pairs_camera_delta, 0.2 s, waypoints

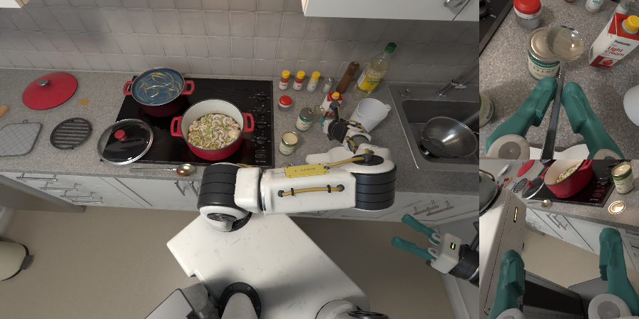R 376 163 493, -71 -41 57, 70 -41 58, 72. L 336 -153 845, -9 -43 90, 99 -9 6, 5. Camera 1765, 0 -46 -89

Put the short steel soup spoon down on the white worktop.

R: position x=+0 y=+0 z=+0 | L: position x=+39 y=+5 z=+14 rotation rx=-0.5 ry=+2.7 rz=+3.1 grip=-5
